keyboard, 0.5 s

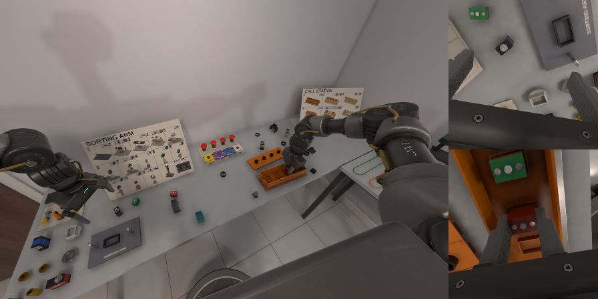R 342 659 504, 0 100 0, 37 0 -93, 29. L -457 535 250, 0 100 0, -18 0 -98, 110. Base. Camera 1455, 0 71 70, 100 0 0

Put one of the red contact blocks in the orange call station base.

R> f10 w1 x29
